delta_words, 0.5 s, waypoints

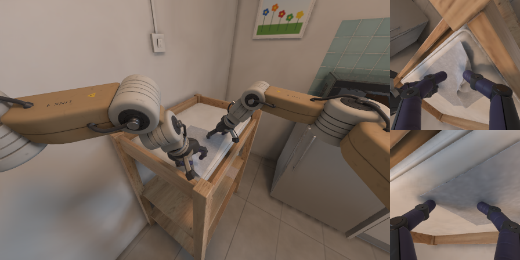R 111 387 540, -23 83 51, -92 -1 -39, 67, tips 0 -40 146, 0 44 146. L 1 342 327, 30 84 46, -89 42 -20, 25, tips 0 21 146, 0 -21 146. Head -10 33. Camera 1305, 0 55 84, 100 0 0

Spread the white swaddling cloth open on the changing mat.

R down 3 near 1 tipaway 0 close 2t500500500i500498500 L left 20 up 38 tipaway 2 cw 14 tipleft 9 open 1t500501500i500499500
